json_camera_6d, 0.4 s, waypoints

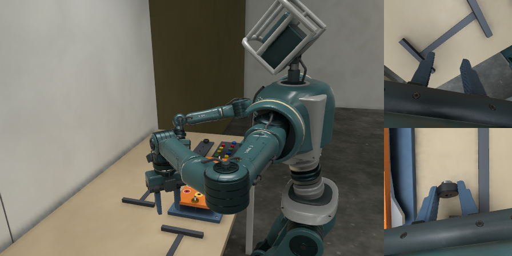R -68 172 1454, -4 98 -17, -99 -2 15, 31. L -70 234 935, 4 94 33, 93 -15 33, 44. Base. Camera 699, -4 -94 -34
{"right": {"position": [-0.068, 0.172, 1.454], "rotation": [-0.144, -0.179, -0.973, -0.989, -0.018, 0.150], "gripper": 0.031}, "left": {"position": [-0.070, 0.234, 0.935], "rotation": [-0.362, -0.298, 0.883, 0.932, -0.153, 0.330], "gripper": 0.044}, "base": [0.000, 0.000, 0.000]}

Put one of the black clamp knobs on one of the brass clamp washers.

{"right": {"position": [-0.069, 0.172, 1.453], "rotation": [-0.149, 0.128, -0.981, -0.989, -0.017, 0.148], "gripper": 0.019}, "left": {"position": [-0.070, 0.234, 0.935], "rotation": [-0.362, -0.298, 0.883, 0.932, -0.153, 0.330], "gripper": 0.044}, "base": [0.000, 0.000, 0.000]}
